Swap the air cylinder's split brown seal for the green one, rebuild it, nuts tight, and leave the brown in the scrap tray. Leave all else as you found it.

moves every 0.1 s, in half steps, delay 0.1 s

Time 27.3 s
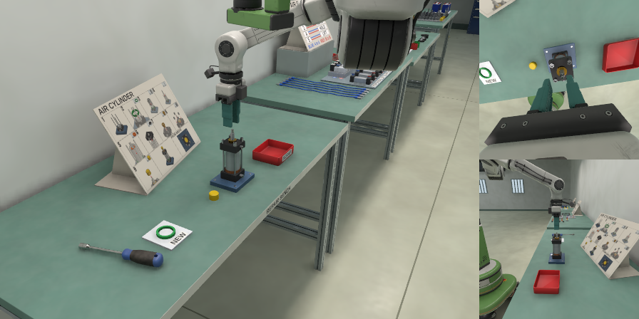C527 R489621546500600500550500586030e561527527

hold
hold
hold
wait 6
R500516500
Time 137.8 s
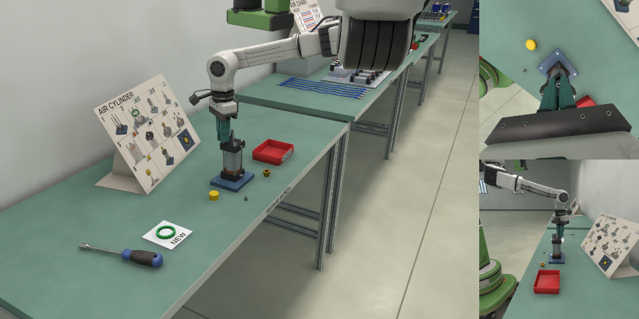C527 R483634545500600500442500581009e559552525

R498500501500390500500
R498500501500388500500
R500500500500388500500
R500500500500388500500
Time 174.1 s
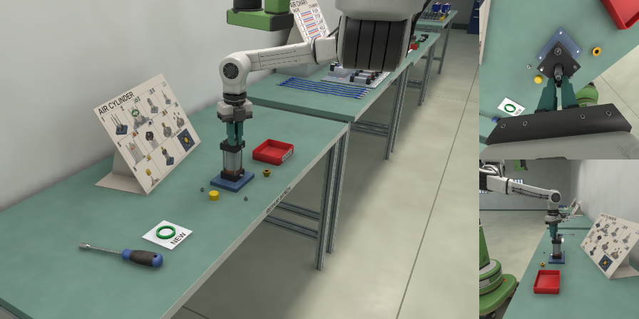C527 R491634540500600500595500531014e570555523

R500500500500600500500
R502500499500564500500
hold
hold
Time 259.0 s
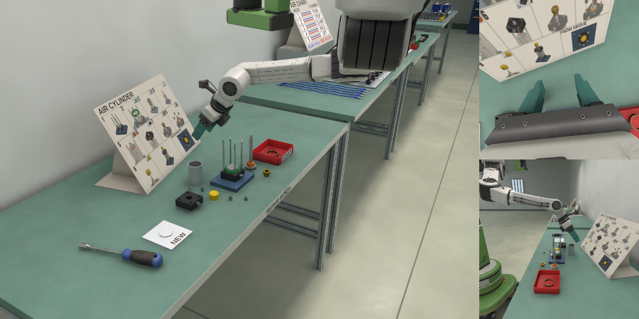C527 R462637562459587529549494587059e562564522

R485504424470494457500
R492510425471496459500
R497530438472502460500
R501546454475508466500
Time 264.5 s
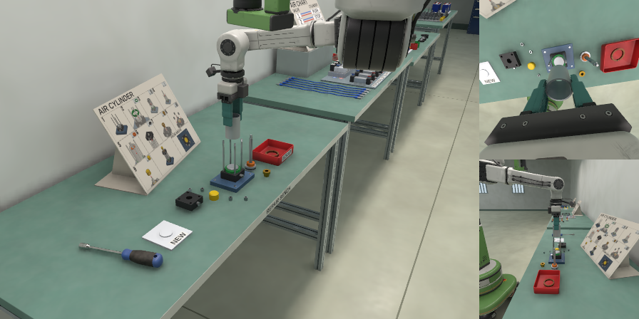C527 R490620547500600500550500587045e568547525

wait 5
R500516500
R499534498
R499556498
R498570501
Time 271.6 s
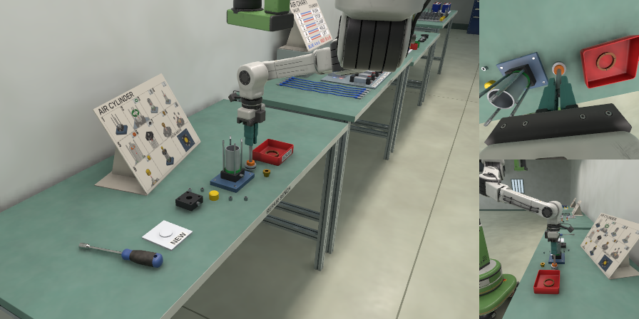C527 R504645569500600500557500582011e568560522

R500410496
R495400491
R488400482498498501500
R479408468498496501500
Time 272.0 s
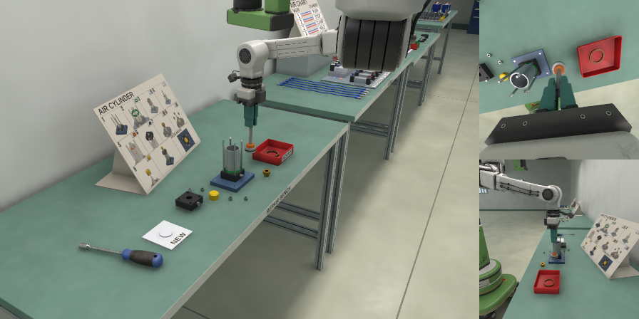C527 R504628568500600500557500582011e571552524

R470416457500494500500
R459428445500494500500e494468506
R454440436500492500500
R454458436500492500500
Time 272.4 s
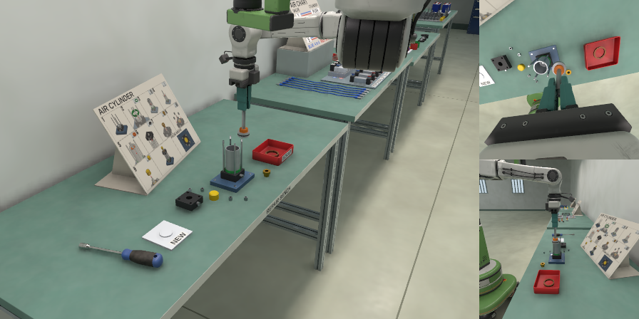C527 R497612558500600500554500584011e572543525

R460474442500494500500
R472492460498496501500
R485504481
R494508494
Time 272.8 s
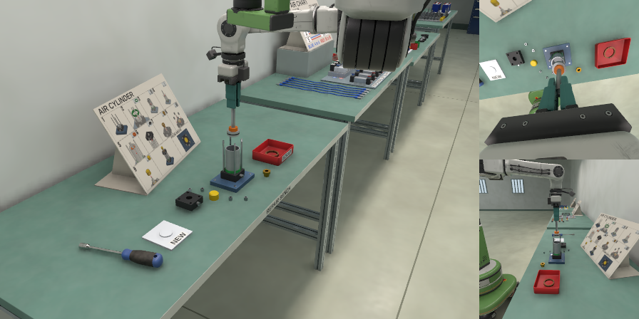C527 R490608548500600500550500586011e569540526

hold
hold
R502498499
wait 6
R500514500
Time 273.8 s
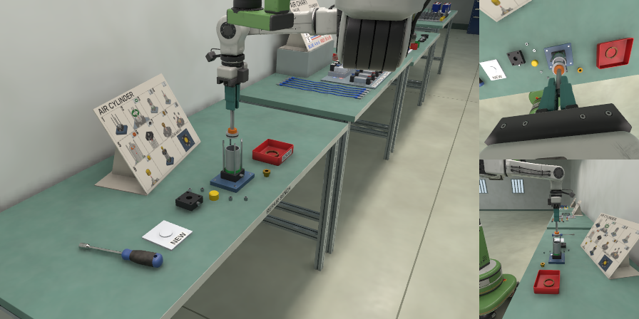C527 R490608547499600500550500586011e569541526

R501532502
R501542502
R500540500
R502532499
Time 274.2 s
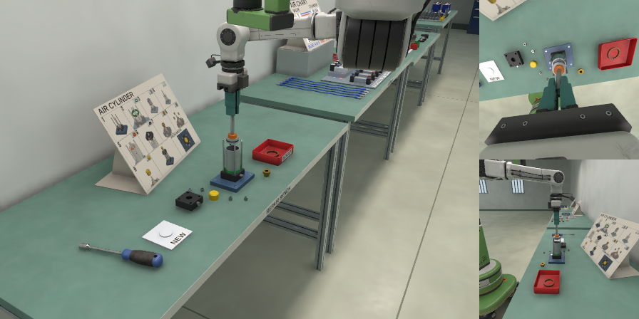C527 R490614548499600500550500586011e569544525

R502522499
R500512500
R500504500
hold
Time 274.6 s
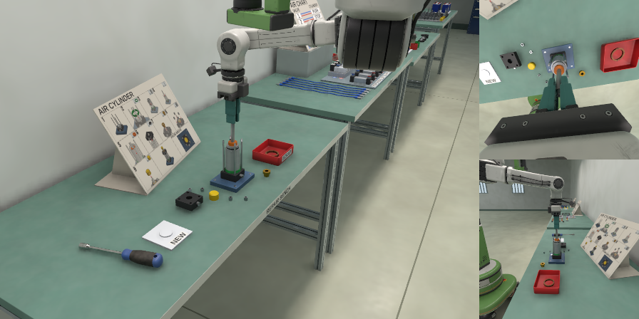C527 R490619547499600500551500586011e568547525

hold
R500520500
R500542500
R499560498
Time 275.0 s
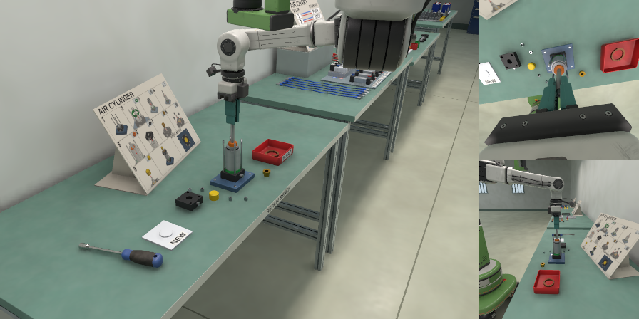C527 R490621548499600500550500586011e568547525

R500560500
R500550500
R500530500
R499512498
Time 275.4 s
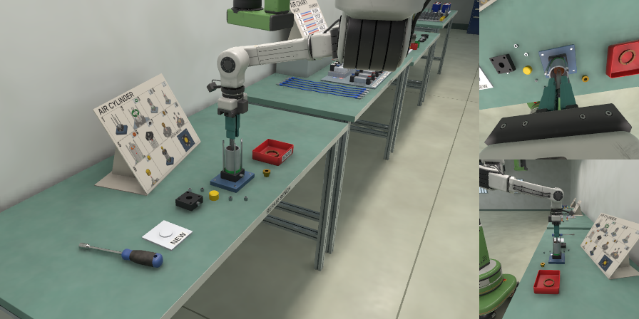C527 R490633548500600500550501586011e566554524

R500502500
hold
hold
R500502500500500500511
hold
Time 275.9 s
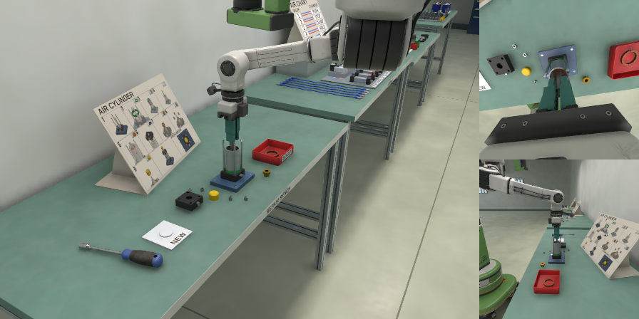C527 R490635548500600500550500586011e566555524

hold
hold
hold
hold
hold
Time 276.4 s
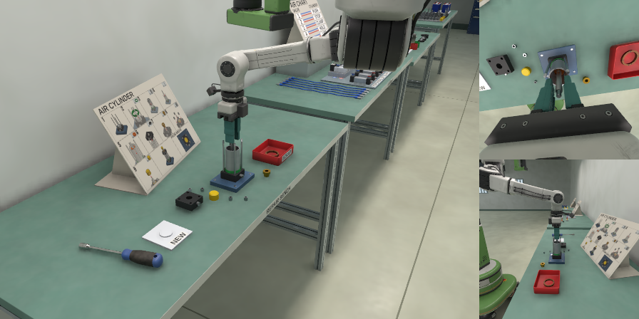C527 R490635548500600500550500586022e566555524

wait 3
R502478499
R501454497
R499424498
R494412494500500500540
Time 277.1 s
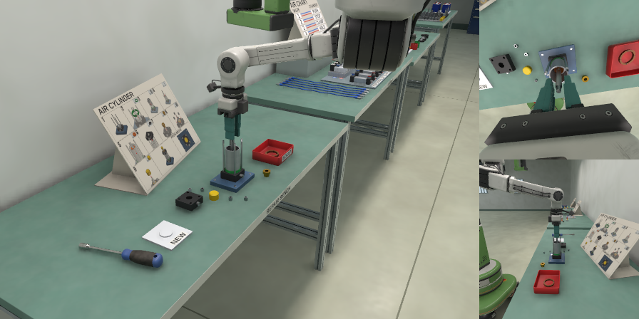C527 R490630548500600500550500586022e567552524

R484430483500500500540e498468505
R473468467499500498540e484490504
R459516449499498498540
R450550440500498500540
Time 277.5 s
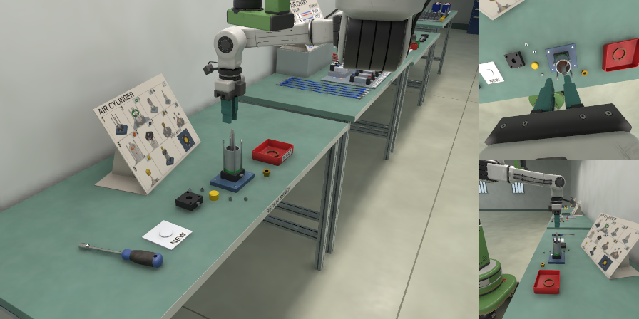C527 R487617544500600500550500586022e566546526

R448572437500500500540
R448574437500500500535
R447574435
R447574435
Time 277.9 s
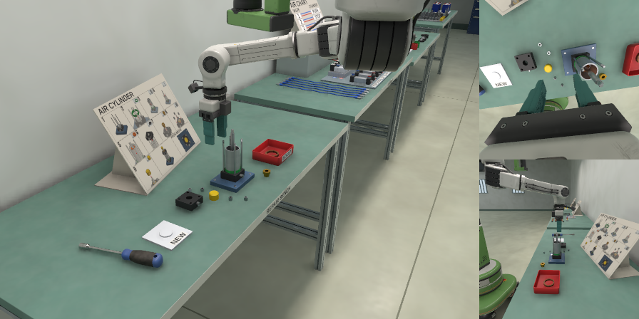C527 R476630531500600500550500587059e556553525

R448574437
R448574437
R452570440
R456564447
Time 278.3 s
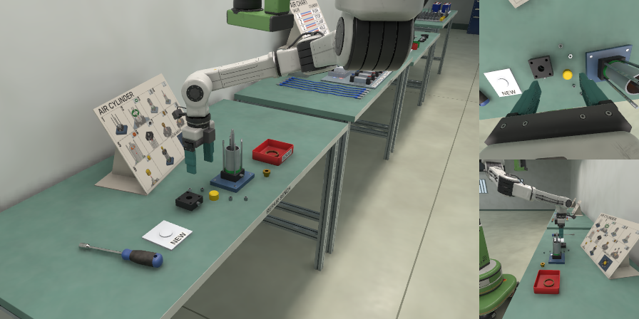C527 R465646518500600500550500587076e544563522

R470550464
R485536481
R496518493
R499506498
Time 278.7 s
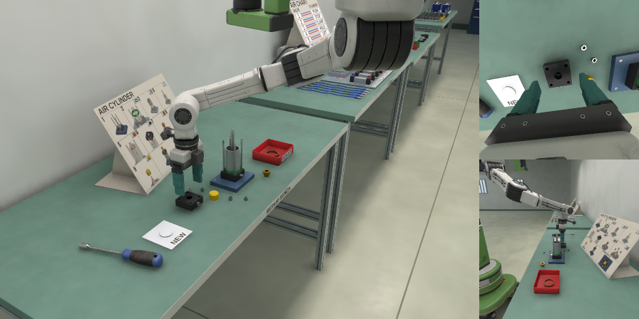C527 R459658510500600500550500587076e535570518

hold
hold
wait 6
R500512500
R500526500
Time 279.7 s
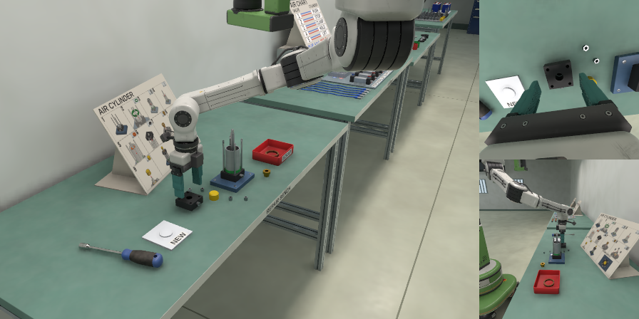C527 R459658510500600500550500587076e536570518

R500540500
R500544500
R502538499
R502528499e499520489
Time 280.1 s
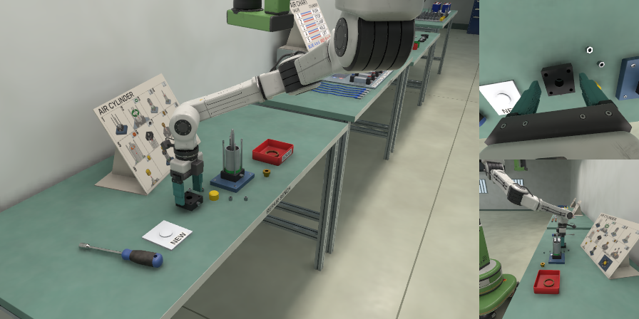C527 R459665510500600500550500587076e534573516

Re501514493
R500504500
hold
R500500500500500500460
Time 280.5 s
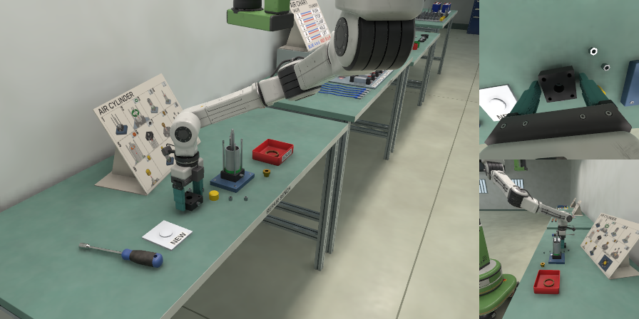C527 R459669510500600500550500587076e534576515

R500498500500500500460
R500498500500500500460
hold
R500500500500500500460
R500500500500500500460
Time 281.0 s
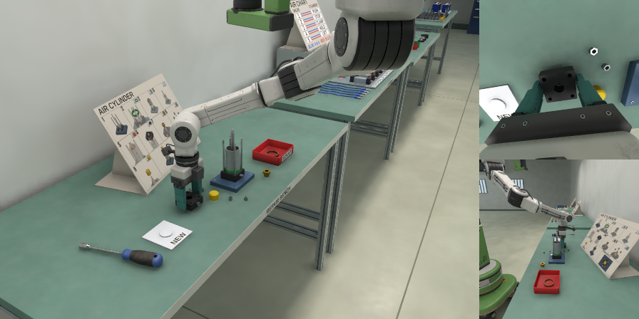C527 R459669510500600500550500587058e534576515

R500500500500500500460
R500500500500500500490
R500500500500500500490
R500500500500500500490
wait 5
R500476500
R503450501
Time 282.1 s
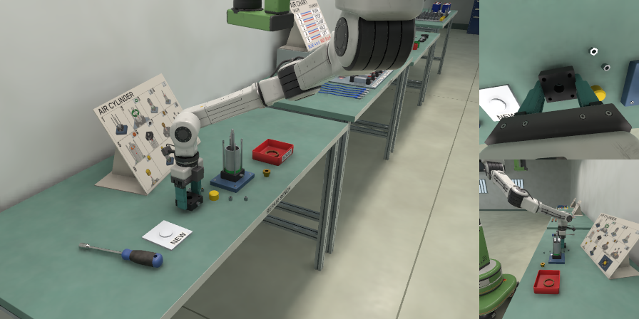C527 R459669510500600500550500587058e534576515

R511418512
R523402526
R535400545
R549412558
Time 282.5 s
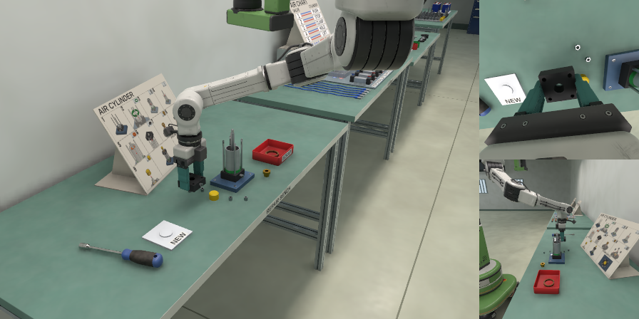C527 R462652513500600500550500587058e539568519

R555420566
R556422567
R557424569
R560426570
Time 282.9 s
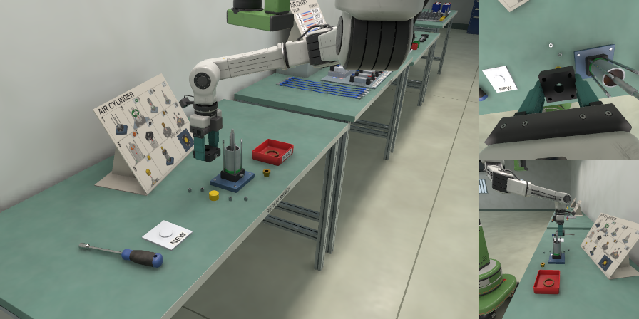C527 R473635527500600500550500587058e551557524

R559426568
R556428567
R550440560e543470500
R540460549e535482497
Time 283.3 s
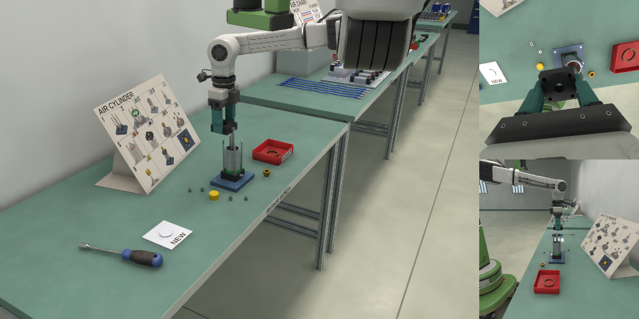C527 R485620541500600500550500587058e563548526

R526492532
R513514516
R505518504
hold
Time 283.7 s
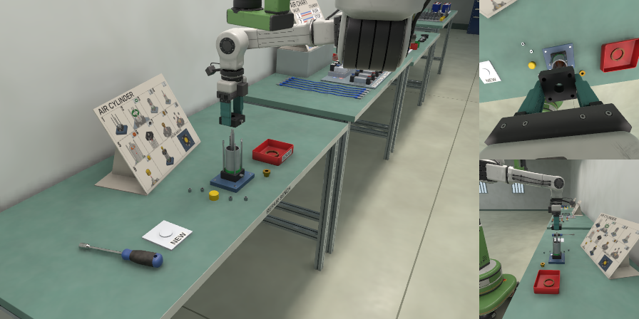C527 R490619547500600500550500587058e568546525

hold
hold
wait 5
R500512500
R500528500
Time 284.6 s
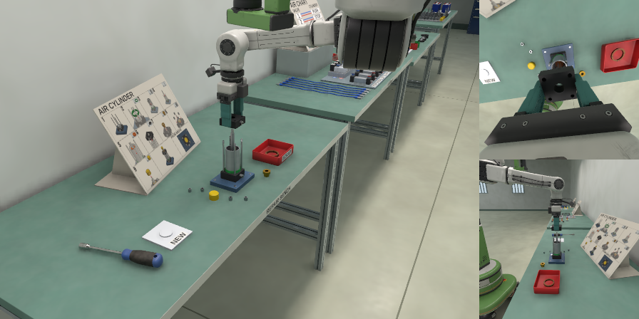C527 R490621547500600500550500587058e568547525

R500548500
R500558500
R502554499
R499540498
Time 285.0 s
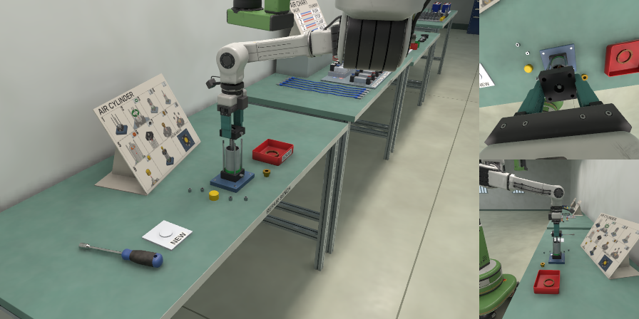C527 R490631547500600500550500587058e567552525

R499526498
R500518500
R500508500
hold
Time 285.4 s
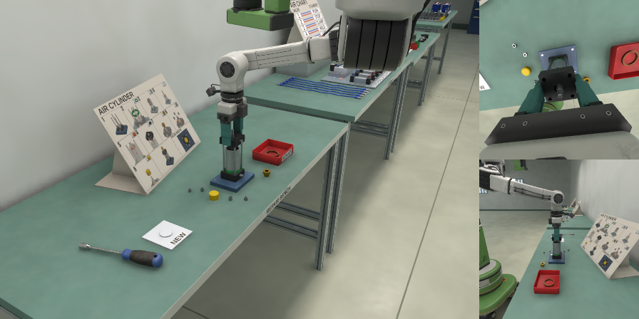C527 R489635547500600500550500587058e566555524

hold
R500504500
R500502500
hold
R499502498
R501502497
R502502499
hold
R503502501
hold
R501502502
